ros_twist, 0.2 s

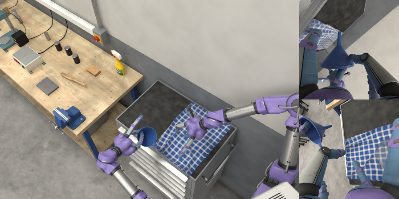R 579 -292 208, 57 22 -79, -70 -37 -61, 40, tips 0 -29 179, 146 0 157, 0 30 179, -144 0 159. L 769 -144 242, -2 -95 -31, 100 -1 -5, 0, tips 0 9 177, 115 0 177, 0 -8 178, -116 0 176. Camera 166 390 1640, 40 -43 -81, -80 -60 -7

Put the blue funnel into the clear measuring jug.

right_twist: {linear: {x: 0.075, y: 0.047, z: 0.013}, angular: {x: -0.04, y: -0.37, z: 0.46}}
right_gripper: {position: 0.040}
right_thumb: {thumb_x: 0.000, thumb_y: 0.000, thumb_z: 0.000}
right_index: {index_x: 0.000, index_y: 0.000, index_z: 0.000}
right_middle: {middle_x: 0.000, middle_y: 0.000, middle_z: 0.000}
right_ring: {ring_x: 0.000, ring_y: 0.000, ring_z: 0.000}
left_twist: {linear: {x: 0.020, y: -0.058, z: -0.009}, angular: {x: -0.07, y: -0.10, z: 0.04}}
left_gripper: {position: 0.000}
left_thumb: {thumb_x: 0.000, thumb_y: 0.000, thumb_z: 0.000}
left_index: {index_x: 0.000, index_y: 0.000, index_z: 0.000}
left_middle: {middle_x: 0.000, middle_y: 0.000, middle_z: 0.000}
left_ring: {ring_x: 0.000, ring_y: 0.000, ring_z: 0.000}
